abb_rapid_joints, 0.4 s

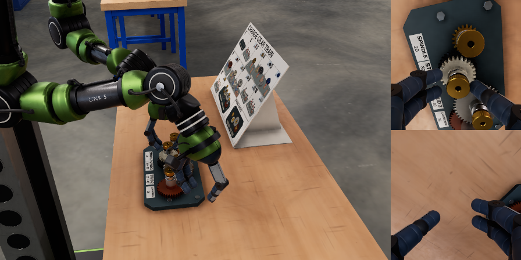R joints 15 -17 121 -19 -69 -150, 391 -340 163, 0 0 -100, -72 69 0, 38, tips 0 -28 145, 12 27 146, -12 27 146. L joints -54 -11 104 -26 -62 -136, 329 -45 85, -1 0 -100, 96 -26 -1, 32, tips 0 25 145, 12 -24 147, -12 -24 147. Torso joints 845. Base. Camera 327 -951 698, 8 84 -53, 99 -10 -2
T_ROB_R: MoveAbsJ [15.1,-17.0,121.5,-19.1,-69.0,-150.3], vmax, fine, tool0;
T_ROB_R: g_MoveTo 37.8;
T_ROB_R: Set_thumb [0.0,-28.1,145.2];
T_ROB_R: Set_index [11.5,26.9,146.2];
T_ROB_R: Set_middle [-11.5,26.7,146.5];
T_ROB_L: MoveAbsJ [-53.5,-11.4,104.0,-26.2,-62.2,-135.6], vmax, fine, tool0;
T_ROB_L: g_MoveTo 32.2;
T_ROB_L: Set_thumb [0.0,25.1,145.5];
T_ROB_L: Set_index [11.5,-24.3,147.1];
T_ROB_L: Set_middle [-11.5,-24.0,146.7];
Set_torso [844.9];
Set_base [0.0,0.0,0.0];

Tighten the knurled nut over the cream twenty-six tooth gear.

T_ROB_R: g_MoveTo 37.6;
T_ROB_R: Set_thumb [0.0,-27.9,145.2];
T_ROB_R: Set_index [11.5,26.2,146.1];
T_ROB_R: Set_middle [-11.5,26.5,146.4];
T_ROB_L: MoveAbsJ [-58.0,-3.3,96.3,-40.2,-92.9,-90.8], vmax, fine, tool0;
T_ROB_L: g_MoveTo 31.9;
T_ROB_L: Set_thumb [0.0,24.9,145.4];
T_ROB_L: Set_index [11.5,-24.8,147.1];
T_ROB_L: Set_middle [-11.5,-24.6,146.6];
